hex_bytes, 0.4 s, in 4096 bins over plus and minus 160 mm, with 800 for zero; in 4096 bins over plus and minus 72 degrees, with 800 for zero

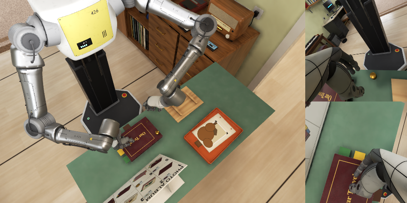R -106 1052 339, 67 70 24, -66 71 -24, 10, tips 16 32 134, 16 70 135, 6 47 80, -11 44 71. L 24 1032 538, 1 100 0, 96 -1 -27, 42, tips 14 -22 134, 26 -80 136, 7 -79 135, -11 -44 71. Base. Camera 1108, 1 87 49, 100 -1 0

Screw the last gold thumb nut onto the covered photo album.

7FD7FB803800800800C9380080080080080080080080080080080080095A77380E7FF80255D98A800800800800800800800800800800800800800800800
